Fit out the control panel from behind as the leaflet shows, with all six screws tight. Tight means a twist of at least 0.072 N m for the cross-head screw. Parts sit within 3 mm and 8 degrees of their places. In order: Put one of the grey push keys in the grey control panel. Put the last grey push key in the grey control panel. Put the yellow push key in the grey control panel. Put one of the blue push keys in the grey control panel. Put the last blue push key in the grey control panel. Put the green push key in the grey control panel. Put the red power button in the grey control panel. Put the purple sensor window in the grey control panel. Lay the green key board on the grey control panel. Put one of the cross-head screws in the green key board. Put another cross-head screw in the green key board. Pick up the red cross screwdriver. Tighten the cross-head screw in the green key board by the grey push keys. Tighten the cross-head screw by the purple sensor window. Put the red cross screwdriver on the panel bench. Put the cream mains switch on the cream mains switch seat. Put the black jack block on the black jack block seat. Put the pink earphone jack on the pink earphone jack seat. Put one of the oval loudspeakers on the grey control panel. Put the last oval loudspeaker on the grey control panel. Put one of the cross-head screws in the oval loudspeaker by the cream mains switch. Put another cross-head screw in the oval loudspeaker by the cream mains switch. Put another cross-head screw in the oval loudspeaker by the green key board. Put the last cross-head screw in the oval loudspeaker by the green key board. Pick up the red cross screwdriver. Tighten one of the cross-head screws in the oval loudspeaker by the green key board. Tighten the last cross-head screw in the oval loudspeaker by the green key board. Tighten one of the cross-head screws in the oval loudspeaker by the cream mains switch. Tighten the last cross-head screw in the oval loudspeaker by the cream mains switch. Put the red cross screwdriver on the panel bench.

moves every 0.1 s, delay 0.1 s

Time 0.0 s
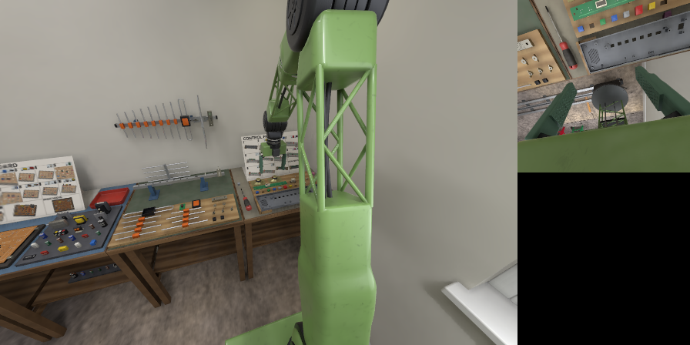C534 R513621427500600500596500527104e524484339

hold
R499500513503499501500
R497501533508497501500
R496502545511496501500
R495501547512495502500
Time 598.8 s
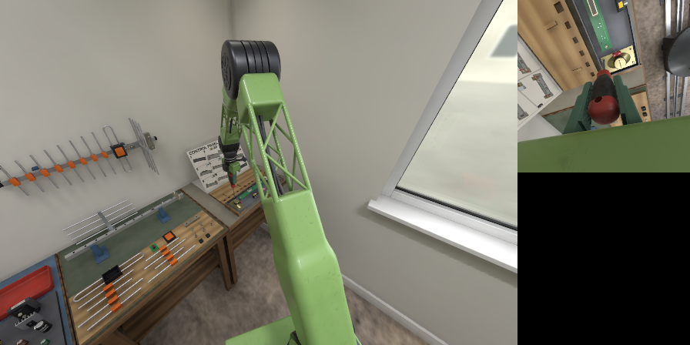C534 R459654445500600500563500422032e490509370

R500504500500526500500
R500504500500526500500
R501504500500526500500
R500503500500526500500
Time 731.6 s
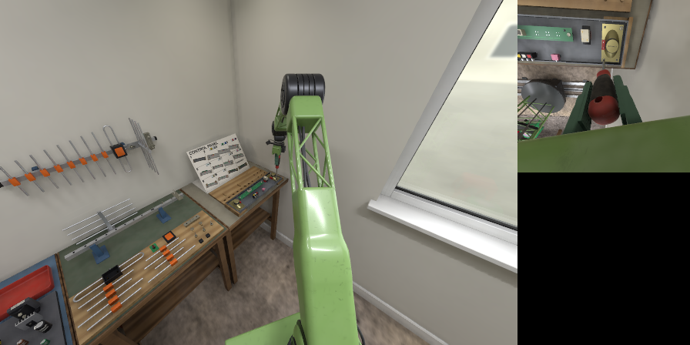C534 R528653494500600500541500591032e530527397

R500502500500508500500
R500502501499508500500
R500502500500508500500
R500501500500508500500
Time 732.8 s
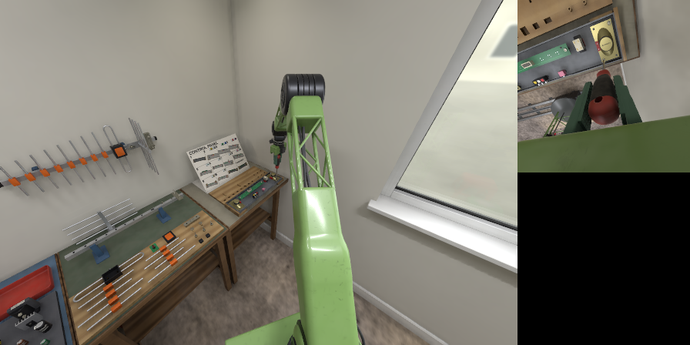C534 R528653494500600500572500569032e530527397

R500501500500508500500
R500501500500508500500
R500500500500497500500
hold
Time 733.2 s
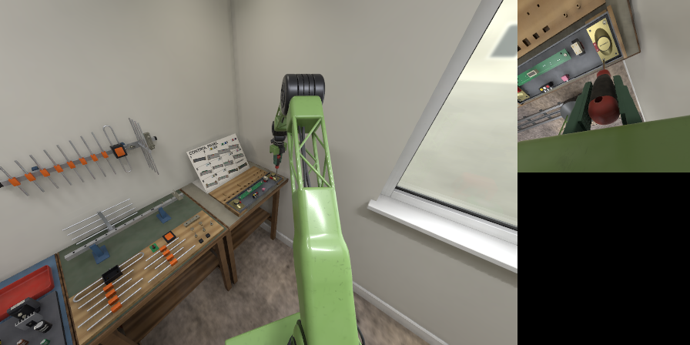C534 R528653494500600500579500562032e530527397

hold
hold
hold
hold
R500501500
R500502500
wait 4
R500503500
hold
R500502500
hold
hold
R500503500
hold
R500504500
hold
R500504500500504500500
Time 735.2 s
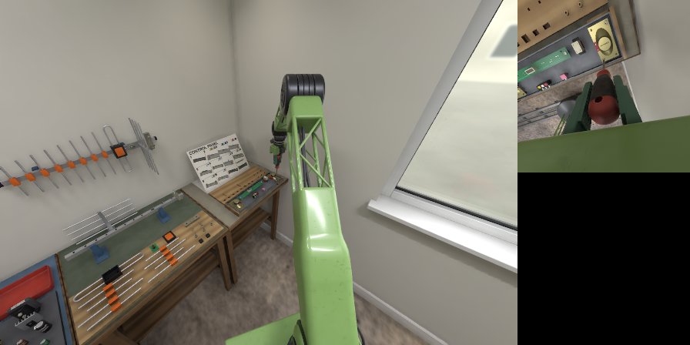C534 R528654494500600500576500565032e530527397

R500504500500511500500
R500504500500515500500
R500504500500517500500
R500504500500517500500
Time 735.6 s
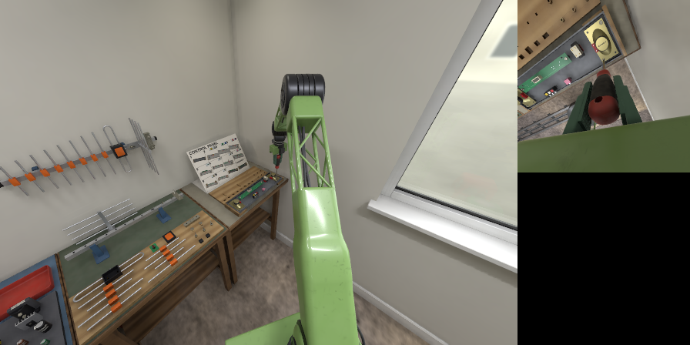C534 R528654494500600500588500548032e530527397

R500504500500517500500
R500504500500518500500
R500504500500518500500
R500504501499517500500
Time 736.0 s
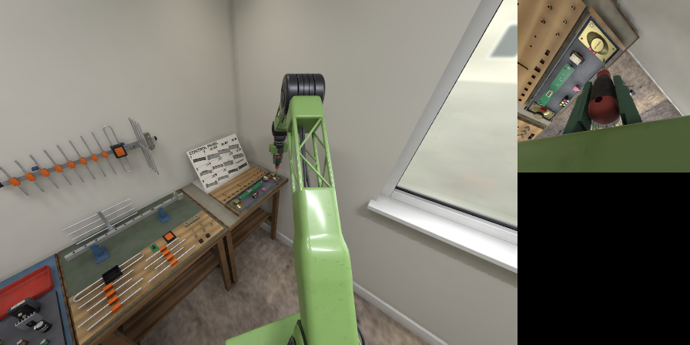C534 R528654494500600500597500524032e530527397

R500504501499517500500
R500504500500517500500
R500504499501517500500
R500504500500518500500
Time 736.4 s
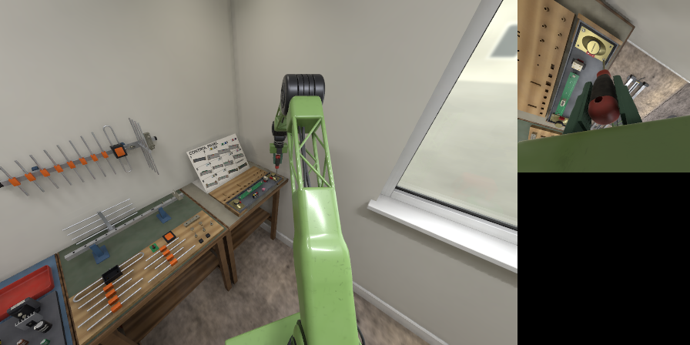C534 R528654494500600500600500498032e530527397

R500504501499518500500
R500504500500517500500
R500504500500517500500
R500504500500517500500
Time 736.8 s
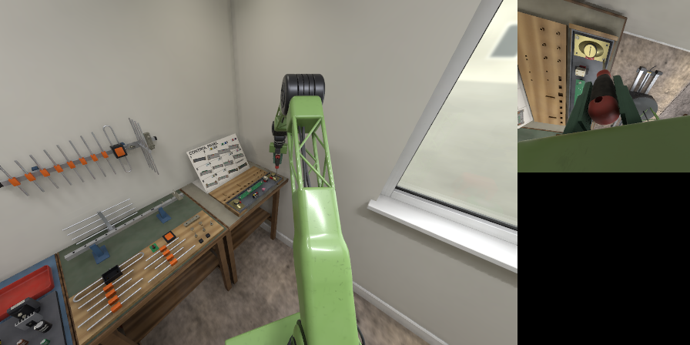C534 R528654494500600500597501475032e530527397

R500505500500517500500
R500504500500518500500
R500504500500518500500
R500504500500517500500
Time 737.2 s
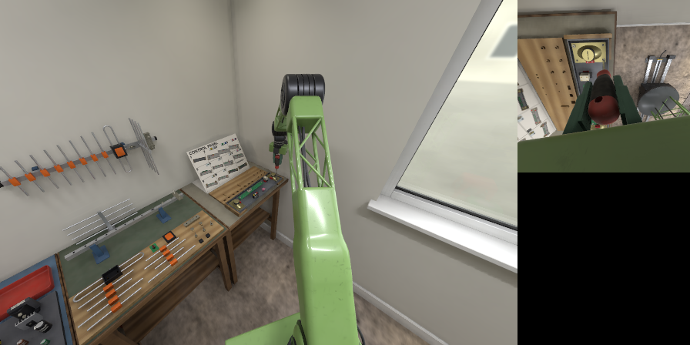C534 R528654494500600500585500447032e530527397

R500504500500517500500
R500504501499517500500
R500505500500517500500
R500504500500518500500
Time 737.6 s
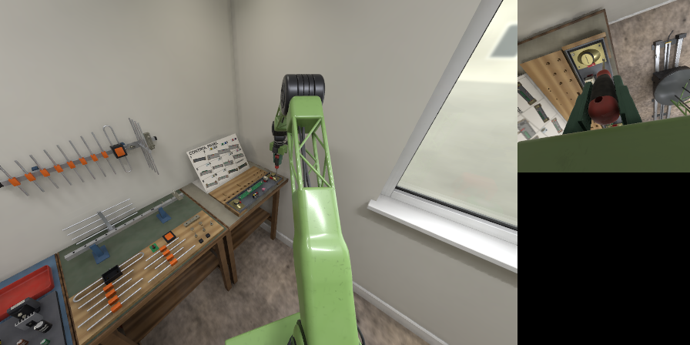C534 R528654494500600500569500427032e530528397

R500504500500518500500
R500504500500517500500
R500504500500517500500
R500504500500517500500
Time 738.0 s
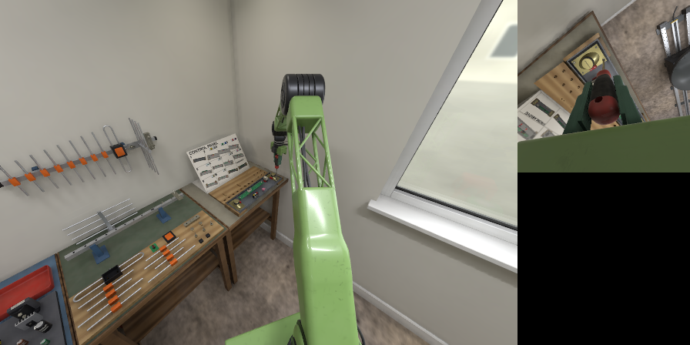C534 R528654494500600500547500412032e530527397

R500505500500518500500
R500504500500518500500
R500504500500517500500
R500504500500517500500
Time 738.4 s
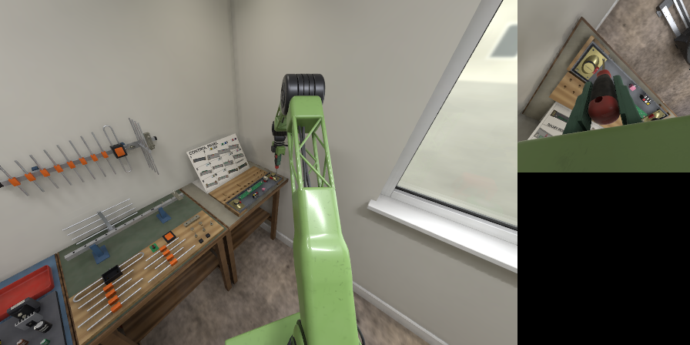C534 R528654494500600500522500402032e530527397

R500504500500517500500
R500504501499517500500
R500504501499518500500
R500504500500518500500
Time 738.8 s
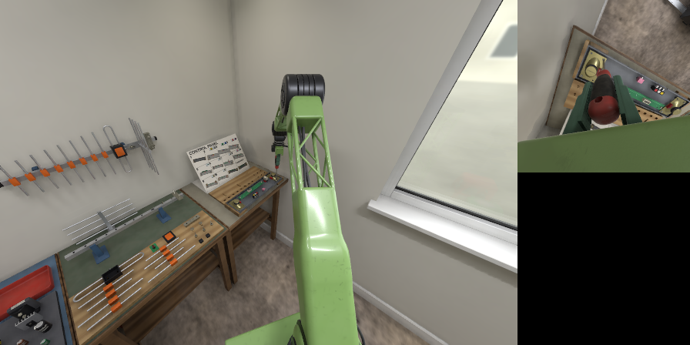C534 R528654494500600500496500400032e531528397

R500505500500517500500
R500504500500517500500
R500504500500517500500
R500504500500517500500
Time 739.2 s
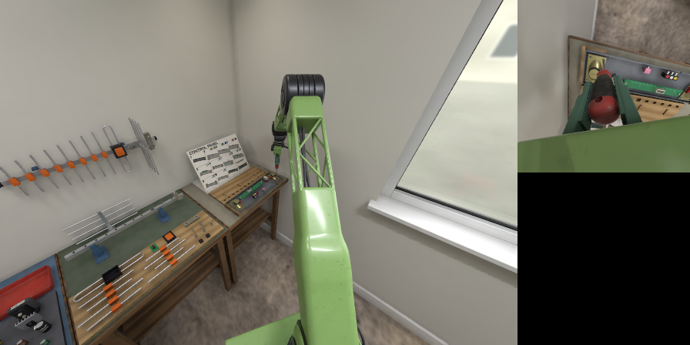C534 R528654494500600500470500405032e531528397

R500505500500518500500
R500504500500518500500
R500504500500517500500
R500504500500517500500
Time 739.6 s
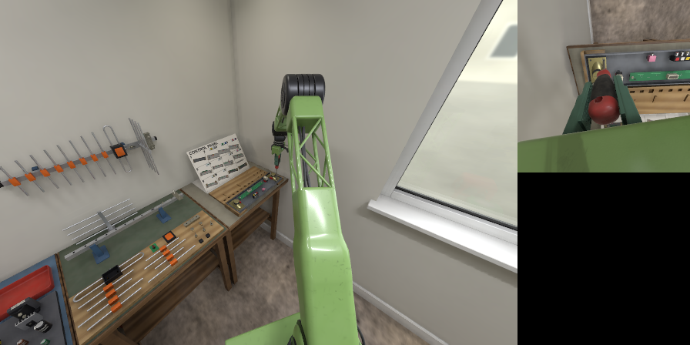C534 R528654494500600500446500416032e531528397

R500505500500517500500
R500504500500517500500
R500504500500518500500
R500502500500513500500
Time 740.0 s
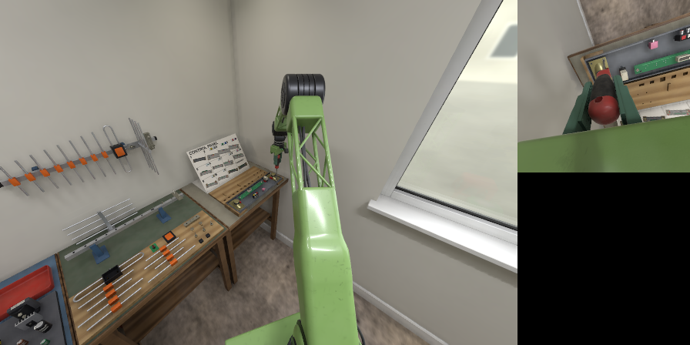C534 R528654494500600500428500430032e531527397

R500499501499503500500
R500499500500497500500
R500499500500496500500
R500498500500497500500
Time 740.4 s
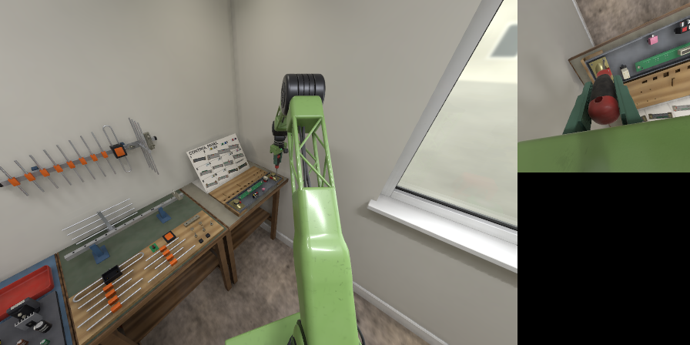C534 R528653494499600500426500433032e531527397

R500498500
hold
R500498500
R500498500
